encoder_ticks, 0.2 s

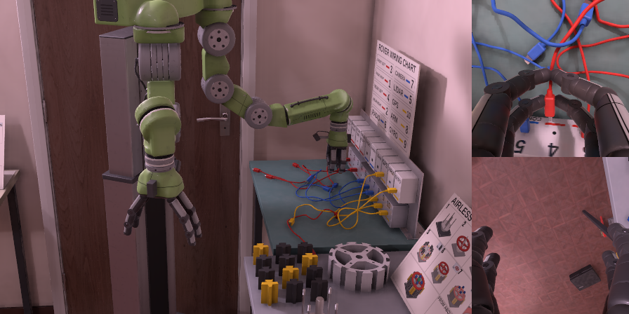R joints 63 6 87 23 111 158 44, 297 -617 297, 0 0 -100, 100 7 0, 126, tips 18 -74 147, 18 74 147, -18 74 147, -18 -74 147. L joints 32 1 41 59 53 -130 -49, 468 407 73, 2 -11 -99, -41 91 -10, 0, tips 18 6 145, 18 -6 144, -18 -11 146, -18 11 147. Torso joints 822. Base. Camera 847 -1629 918, -33 87 -37, 93 36 1
2763,2111,3044,2314,3311,3850,2549,126,18,-74,147,18,74,147,-18,74,147,-18,-74,147,2410,2062,2510,2723,2651,569,1489,0,18,6,145,18,-6,144,-18,-11,146,-18,11,147,822,0,0,2048

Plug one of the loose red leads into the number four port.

2764,2111,3043,2315,3311,3849,2549,126,18,-74,147,18,74,147,-18,74,147,-18,-74,147,2412,2115,2461,2692,2617,619,1448,0,18,-8,138,18,14,133,-18,15,132,-18,-16,132,822,0,0,2048
